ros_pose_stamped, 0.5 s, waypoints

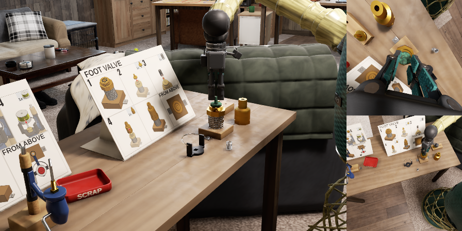R 561 -118 947, 0 0 -100, 1 100 0, 26. Base. Camera 596 1180 1382, 8 -93 -37, -100 -7 -3
pose: {position: {x: 0.5613, y: -0.1180, z: 0.9470}, orientation: {x: -0.004, y: -1.000, z: 0.000, w: 0.002}}
gripper: {position: 0.0263}
base: {forward: 0.0000, left: 0.0000, turn_left: 0.000}

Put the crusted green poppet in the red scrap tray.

pose: {position: {x: 0.5613, y: -0.1176, z: 0.9364}, orientation: {x: -0.004, y: -1.000, z: 0.002, w: 0.001}}
gripper: {position: 0.0004}
base: {forward: -0.0001, left: 0.0000, turn_left: 0.000}
